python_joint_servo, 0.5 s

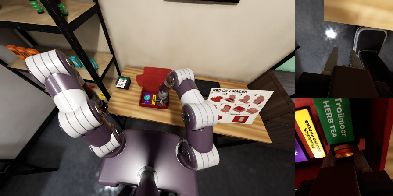R joints -19 45 31 82 0 22 19, 451 -57 29, 0 0 -100, 0 -100 0, 44. L joints 40 16 29 123 -1 11 -47, 268 364 128, 0 1 -100, -12 -99 -1, 30. Torso joints 748. Base. Camera 11 10 810, 53 6 -85, 12 -99 0
right.servo_j([-0.324, 0.779, 0.542, 1.424, -0.003, 0.392, 0.326])
right.gripper.move(0.044)
left.servo_j([0.701, 0.282, 0.507, 2.154, -0.009, 0.191, -0.812])
left.gripper.move(0.030)
torso.move(0.748)
base.move(0.000, 0.000, 0.000)

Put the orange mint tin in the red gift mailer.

right.servo_j([-0.326, 0.797, 0.550, 1.418, -0.002, 0.377, 0.327])
right.gripper.move(0.060)
